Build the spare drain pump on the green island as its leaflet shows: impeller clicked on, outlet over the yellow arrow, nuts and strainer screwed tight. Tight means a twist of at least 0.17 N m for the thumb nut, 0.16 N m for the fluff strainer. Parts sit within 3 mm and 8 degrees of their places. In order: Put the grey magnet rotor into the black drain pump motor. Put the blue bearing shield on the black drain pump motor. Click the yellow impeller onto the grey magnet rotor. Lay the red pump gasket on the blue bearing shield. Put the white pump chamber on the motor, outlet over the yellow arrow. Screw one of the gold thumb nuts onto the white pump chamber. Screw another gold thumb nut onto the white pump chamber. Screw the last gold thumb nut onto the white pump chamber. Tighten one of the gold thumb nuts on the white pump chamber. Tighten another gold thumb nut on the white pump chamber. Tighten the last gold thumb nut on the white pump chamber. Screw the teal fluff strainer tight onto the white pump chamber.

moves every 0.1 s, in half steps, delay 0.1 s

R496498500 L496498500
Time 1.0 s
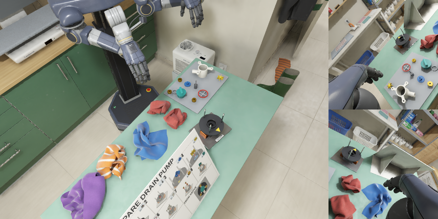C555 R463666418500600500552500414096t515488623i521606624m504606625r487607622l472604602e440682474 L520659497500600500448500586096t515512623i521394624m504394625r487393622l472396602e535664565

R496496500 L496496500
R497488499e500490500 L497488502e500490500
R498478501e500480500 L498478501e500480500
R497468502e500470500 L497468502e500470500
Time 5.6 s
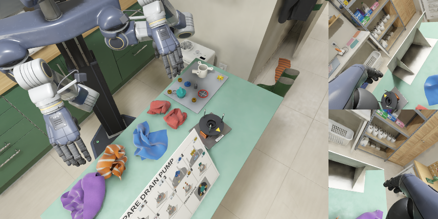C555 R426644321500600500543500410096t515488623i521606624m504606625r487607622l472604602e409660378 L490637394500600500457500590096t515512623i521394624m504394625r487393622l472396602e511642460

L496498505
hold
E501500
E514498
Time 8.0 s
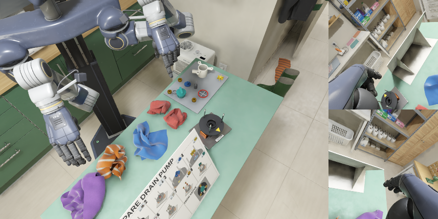C555 R426644321500600500543500410096t515488623i521606624m504606625r487607622l472604602e409660378 L490637394500600500457500590071t515512623i516395624m506457576r489459571l478463565e511642460

L500500506t500490501i500510501l500499498
L507504514500498500500t500488501i500511501r500500498e498504524
L517514530t500485501i500515501e493506558
L527526546500496500500t500487500i500514500e486516587
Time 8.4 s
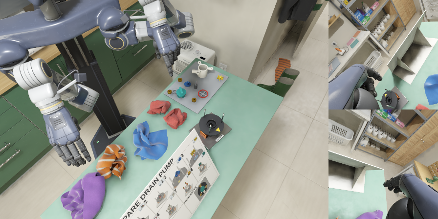C555 R426644321500600500543500410096t515488623i521606624m504606625r487607622l472604602e409660378 L492637395500600500456500590059t515504624i515404625m506457575r490460566l479461560e511642462

L536542560500494500500t500487500i500513500e473524611
L541556568500494500500t500487500i500512500e456534623
L543564570500494500500t500487500i500512500e450556606
L543566568500492500500t500490500i500512500e450572577
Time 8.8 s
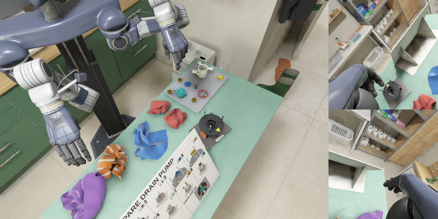C555 R426644321500600500543500410096t515488623i521606624m504606625r487607622l472604602e409660378 L500647408500600500453500588035t515488624i515420625m506457575r490460566l478461560e505647486

L542570566500492500500t500491500i500511500e450590551
L542570566499494498500t500491500i500504500e447598535
L542572566499494498500t500495500i500502500e440590529
L542572566500492500500t501491498i501511497m500500498r500499499l501500499e437582526
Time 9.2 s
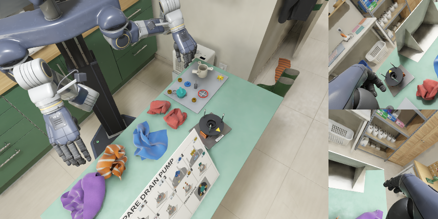C555 R426644321500600500543500410096t515488623i521606624m504606625r487607622l472604602e409660378 L510663423500600500448500585017t515476624i515432625m506457574r490460566l478461560e493667499

L541572564502492499500t500498500i500503500m500499500r500499500e442590499
L541574562501494497500t501490498i501509498m500500499r500500499e450602467
L540576560501494497500t499503501i499496501r500501500e451600451
L537578559502492499500t499502501i499497501m500500501r500500501l500500501e453584449
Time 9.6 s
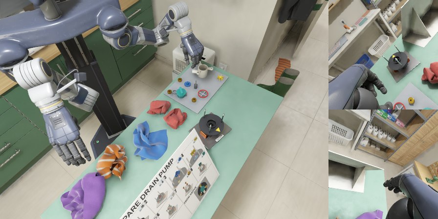C555 R426644321500600500543500410096t515488623i521606624m504606625r487607622l472604602e409660378 L522682439500600499443501582005t516468623i516439624m506456574r490460565l479461559e477693496

L531574553502492499500m500500501r500500501e456564454
L526566544502494499500e463548460
L518548532e476534466
L510530518500498500500e488522470
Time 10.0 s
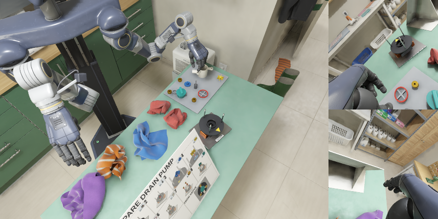C555 R426644321500600500543500410096t515488623i521606624m504606625r487607622l472604602e409660378 L528696448500600500439500579011t515472625i515435626m506457574r490460566l479461560e469704489

L503516508e495514480
L499504504e499506492
hold
hold
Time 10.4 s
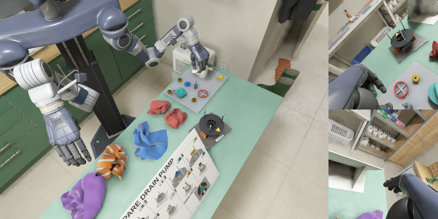C555 R426644321500600500543500410096t515488623i521606624m504606625r487607622l472604602e409660378 L530701451500600499438500579011t515472625i515435626m506457574r490460566l479461560e467707485

hold
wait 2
L496496499
hold
hold
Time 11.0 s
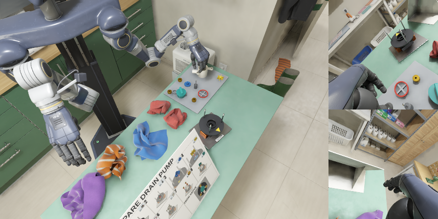C555 R426644321500600500543500410096t515488623i521606624m504606625r487607622l472604602e409660378 L530701451500600500438500579011t515472625i515435626m506457574r490460566l479461560e467707485

L496502501500494500500
L496508501500488500500e492512482
L496516501500480500500e484522465
L496524501501472497500e477528457
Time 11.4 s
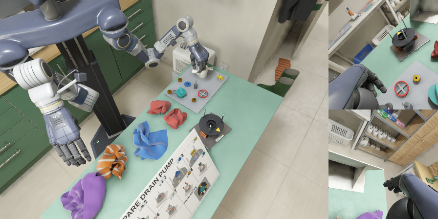C555 R426644321500600500543500410096t515488623i521606624m504606625r487607622l472604602e409660378 L530702451500600500433500575011t515472625i515435626m506457574r490460566l479461560e465709481

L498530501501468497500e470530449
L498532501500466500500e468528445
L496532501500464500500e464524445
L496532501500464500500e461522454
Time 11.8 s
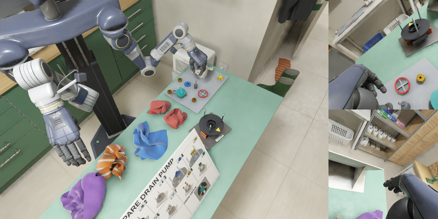C555 R426644321500600500543500410096t515488623i521606624m504606625r487607622l472604602e409660378 L530708451500600500419500558011t515472625i515435626m506457574r490460566l479461560e460714472

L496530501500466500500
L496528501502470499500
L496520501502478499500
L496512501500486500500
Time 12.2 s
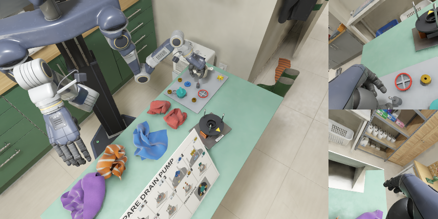C555 R426644321500600500543500410096t515488623i521606624m504606625r487607622l472604602e409660378 L529716451500600500406500535011t515472625i515435626m506457574r490460566l479461560e452718464

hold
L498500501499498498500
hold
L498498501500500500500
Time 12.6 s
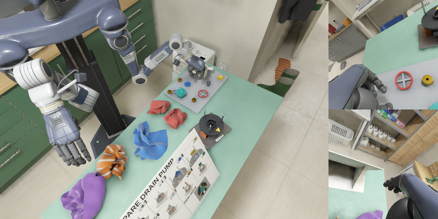C555 R426644321500600500543500410096t515488623i521606624m504606625r487607622l472604602e409660378 L529717451500600500404500529011t515472625i515435626m506457574r490460566l479461560e449719463

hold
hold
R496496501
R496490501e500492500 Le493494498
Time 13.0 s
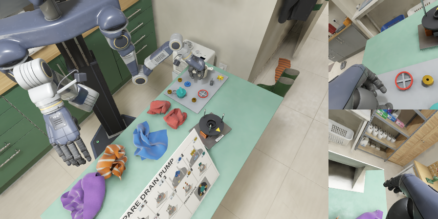C555 R426644321500600500543500410096t515488623i521606624m504606625r487607622l472604602e409660378 L529717451500600500404500529011t515472625i515435626m506457574r490460566l479461560e449719463

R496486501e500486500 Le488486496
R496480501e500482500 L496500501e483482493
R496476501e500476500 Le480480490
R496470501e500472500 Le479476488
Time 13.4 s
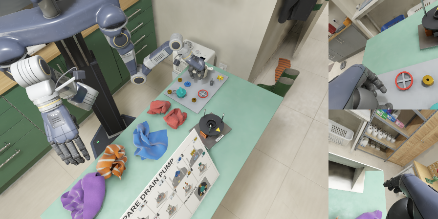C555 R426641321500600500543500410096t515488623i521606624m504606625r487607622l472604602e409657378 L529717451500600500404500529011t515472625i515435626m506457574r490460566l479461560e447716462

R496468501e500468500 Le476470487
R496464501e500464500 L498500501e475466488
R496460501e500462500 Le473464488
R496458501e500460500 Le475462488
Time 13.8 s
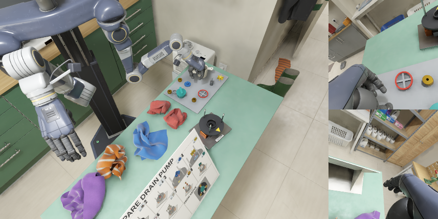C555 R426634321500600500543500410096t515488623i521606624m504606625r487607622l472604602e409649378 L530718451500600500404500529011t515472625i515435626m506457574r490460566l479461560e442710460

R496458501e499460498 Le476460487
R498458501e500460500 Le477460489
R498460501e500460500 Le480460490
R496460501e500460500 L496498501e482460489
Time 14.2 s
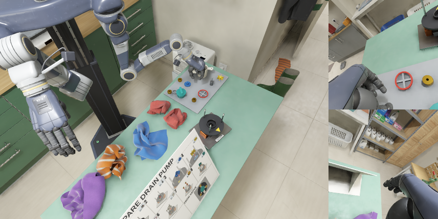C555 R426624321500600500543500410096t515488623i521606624m504606625r487607622l472604602e409640378 L529718451500600500404500529011t515472625i515435626m506457574r490460566l479461560e437701457

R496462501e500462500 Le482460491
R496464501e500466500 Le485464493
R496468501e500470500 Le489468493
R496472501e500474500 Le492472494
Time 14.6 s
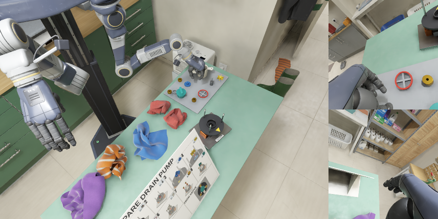C555 R426616321500600500543500410096t515488623i521606624m504606625r487607622l472604602e409631378 L529718451500600500404500529011t515472625i515435626m506457574r490460566l479461560e433692455

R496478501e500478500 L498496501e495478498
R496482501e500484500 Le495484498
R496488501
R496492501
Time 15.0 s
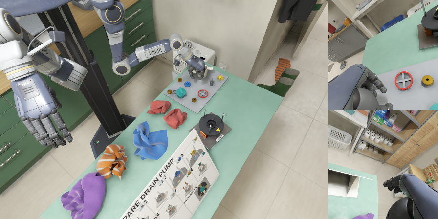C555 R426611321500600500543500410096t515488623i521606624m504606625r487607622l472604602e409627378 L529718451500600500404500529011t515472625i515435626m506457574r490460566l479461560e431687454

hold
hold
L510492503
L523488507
